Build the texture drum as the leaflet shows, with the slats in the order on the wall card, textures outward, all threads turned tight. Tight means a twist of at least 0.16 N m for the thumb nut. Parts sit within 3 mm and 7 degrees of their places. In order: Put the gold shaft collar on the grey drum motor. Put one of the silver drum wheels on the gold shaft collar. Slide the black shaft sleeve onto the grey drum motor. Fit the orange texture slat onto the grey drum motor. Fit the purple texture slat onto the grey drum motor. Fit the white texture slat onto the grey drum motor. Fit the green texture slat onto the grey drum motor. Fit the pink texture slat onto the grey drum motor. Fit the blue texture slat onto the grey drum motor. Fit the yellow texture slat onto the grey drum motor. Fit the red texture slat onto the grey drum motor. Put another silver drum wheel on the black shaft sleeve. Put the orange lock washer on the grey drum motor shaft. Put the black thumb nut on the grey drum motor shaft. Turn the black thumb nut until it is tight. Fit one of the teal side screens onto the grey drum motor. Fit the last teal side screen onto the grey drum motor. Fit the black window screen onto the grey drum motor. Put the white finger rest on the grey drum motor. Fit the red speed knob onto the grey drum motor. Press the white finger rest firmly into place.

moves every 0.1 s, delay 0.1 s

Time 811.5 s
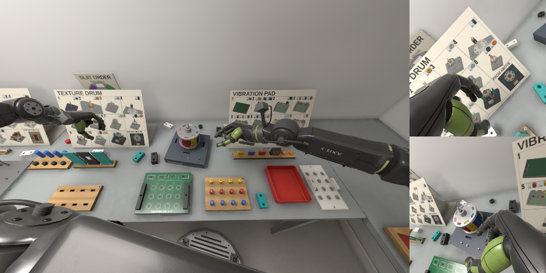C549 R510598334412544482495530595028t515517624i515577625m506543574r490540566l479539559e614560272 L380609350500600500477500403042t515481624i523424625m507425625r490460566l478461560e371531258

R491467503475515536500e501516495
R497466507473515538500e501519493
R505467511470516540500
R514468517469518542500
R523475521467518543500
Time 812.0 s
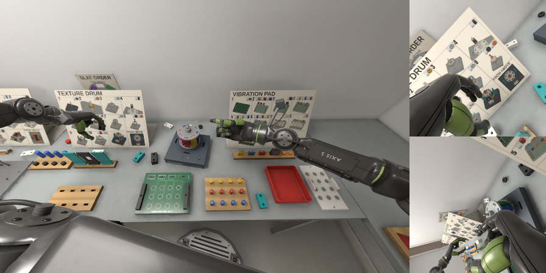C549 R508578339405470507484569571028t515517624i515577625m506543574r490540566l479539559e614570268 L380609350500600500477500403042t515481624i523424625m507425625r490460566l478461560e371531258

R532480525466518544500
R541487526465519544500
R550495526465520545500
R556504525466520546500e501522483
R561512521467521546500e500523482
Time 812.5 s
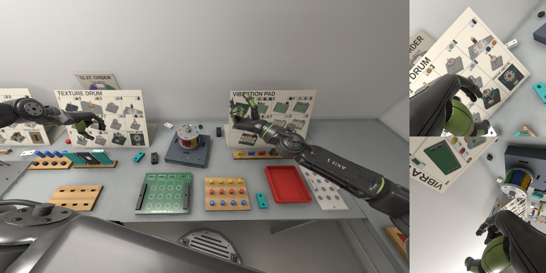C549 R532570356464437569439572534028t515517624i515577625m506543574r490540566l479539559e615581261 L380609350500600500477500403042t515481624i523424625m507425625r490460566l478461560e371531258

R564518516468522546500e501519482
R566523510469522546500e502515481
R565527503471522545500e502512480
R561529495472522543500e503510480
R558531488473522542500e503510480
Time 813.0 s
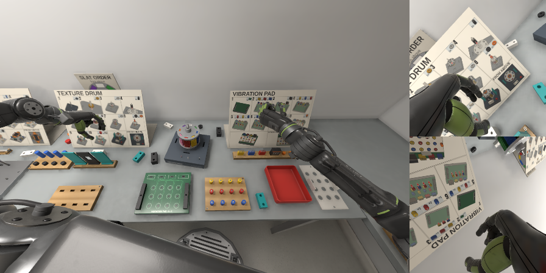C549 R570584364536491593410522537028t515517624i515577625m506543574r490540566l479539559e616590250 L380609350500600500477500403042t515481624i523424625m507425625r490460566l478461560e371531258

R553532481474522542500e503509479
R547530475476522541500e503507479
R541529470477521539500e503506479
R536527466478521538500e503505478
R530522464479520536500e503503479
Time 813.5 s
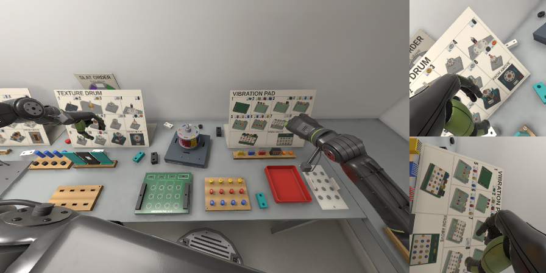C549 R596604350546565561431483570028t515517624i515577625m506543574r490540566l479539559e619593238 L380609350500600500477500403042t515481624i523424625m507425625r490460566l478461560e371531258

R525518462480518534500e503502479
R521513462482517532500e503501480
R516507463483516529500e502500481
R512502465485514526500e502499483
R509499468487512524500e502498484
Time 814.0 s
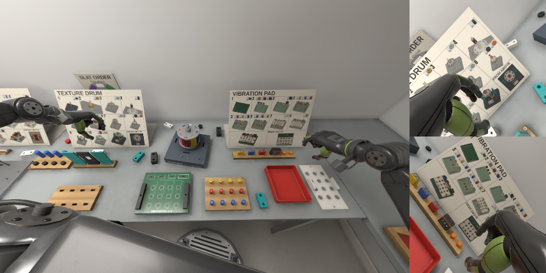C549 R606613329508597522471481594028t515517624i515577625m506543574r490540566l479539559e620594227 L380608351500600500477500403042t515481624i523424625m507425625r490460566l478461560e371531258

R506497471488510521500e502498487
R505494475490508518500e502497489
R503493478491506516500e501497490
R502492481492505514500e501497492
R502493485494504511500e501498493
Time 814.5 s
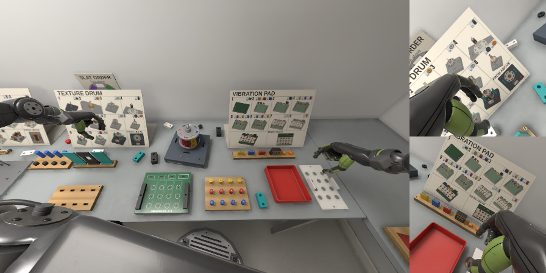C549 R607611314474596504492494599028t515517624i515577625m506543574r490540566l479539559e621593219 L380609351500600500477500403042t515481624i523424625m507425625r490460566l478461560e371531258

R501494487495503508500e501499494
R501495491497502505500
R501497495498501503500
hold
R500499499
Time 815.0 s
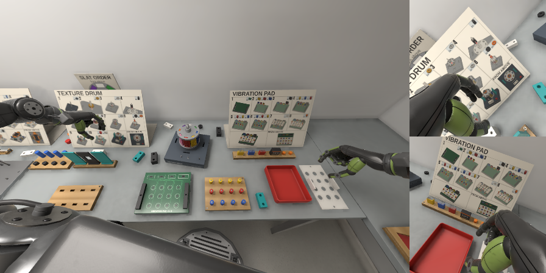C549 R607608309463593499496500600028t515517624i515577625m506543574r490540566l479539559e621592217 L380608351500600500477500403042t515481624i523424625m507425625r490460566l478461560e371531258

hold
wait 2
B500504501
B501513504
B501524508
R496498501500500500500 B502534512
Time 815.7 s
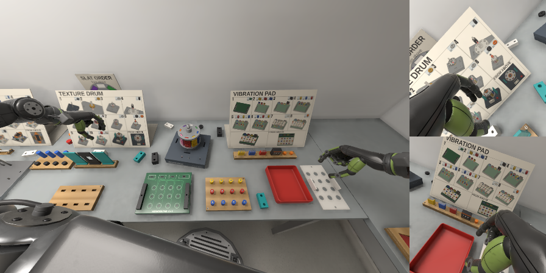C549 R607609309463593499496500600028t515517624i515577625m506543574r490540566l479539559e620592217 L379608351499600500477500403042t515481624i523424625m507425625r490460566l478461560e369531259

B502543515
B502550517
B503555519
B503558520
B502557520
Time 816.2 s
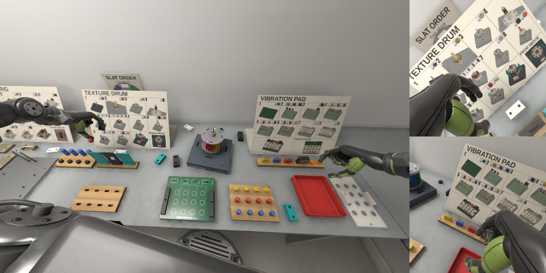C549 R607609309463593499496500600028t515517624i515577625m506543574r490540566l479539559e621592217 L379608351500600500477500403042t515481624i523424625m507425625r490460566l478461560e370531258

B502556519
B502553518
B502546516
B502539514
R503500498 B502530511
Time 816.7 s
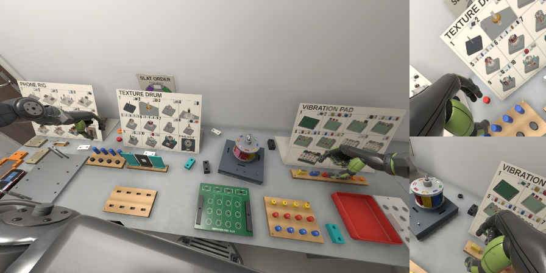C549 R608608309463593499496500600028t515517624i515577625m506543574r490540566l479539559e622592216 L380609350500600500477500403042t515481624i523424625m507425625r490460566l478461560e372531258

B501520507
B501509503
hold
hold
hold
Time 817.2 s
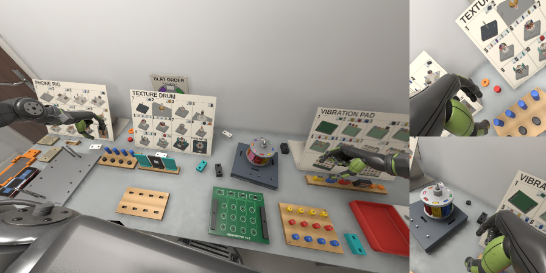C549 R608608309463593499496500600028t515517624i515577625m506543574r490540566l479539559e622592216 L381609350500600500477500403042t515481624i523424625m507425625r490460566l478461560e372530258

hold
hold
hold
hold
hold
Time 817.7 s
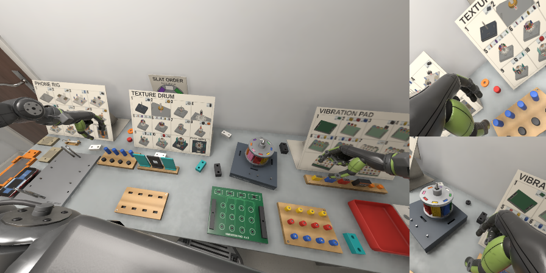C549 R607608309463593499496500600028t515517624i515577625m506543574r490540566l479539559e622592216 L380609351500600500477500403042t515481624i523424625m507425625r490460566l478461560e371531258

hold
Lt500502501i500497501m499503499
Lt500510502i498488502m499515491
Lt500521501i495479501m499527474
Lt500526498i494477498m500525462
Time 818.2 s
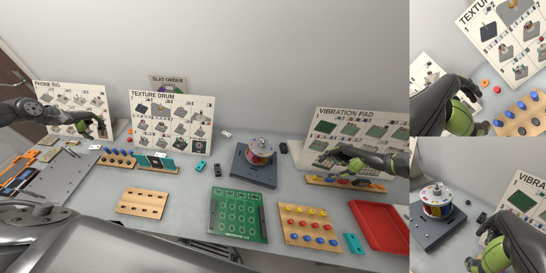C549 R607609309463593499496500600028t515517624i515577625m506543574r490540566l479539559e621592216 L380608351500600500477500403045t514485625i523419626m506430622r490460566l478461560e371531258

Lt501520497i494483496m502515466
Lm501506480
hold
Lm500500494
hold
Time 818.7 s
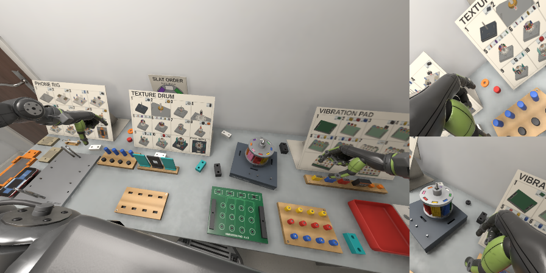C549 R607609309463593499496500600028t515517624i515577625m506543574r490540566l479539559e621592216 L380608351500600500477500403070t515512623i515395623m506457579r490460566l478461560e371531258

L500500500t500490501i500510502
L501502506t500484500i500519496
L502506513t500484496i500517495
L502510522500499500500t500487489i501515484
L503512529t500488485i500505493
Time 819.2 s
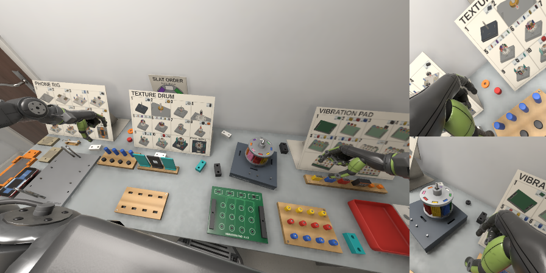C549 R607608309463593499496500600028t515517624i515577625m506543574r490540566l479539559e621592217 L380610354500600500477500403047t516497623i515413621m506456575r490460566l478461560e371534261

L504513533t500494491i500504493
L503515533501499500500t499498497i499500500
L503515532t499495499i500505498m500500498r500500499l501500499
L504514532501499501500t500498497i500501497m500500499r500500501l501500500
L504515530500499501500t501495500i501505499m500500499r500500499l500500499
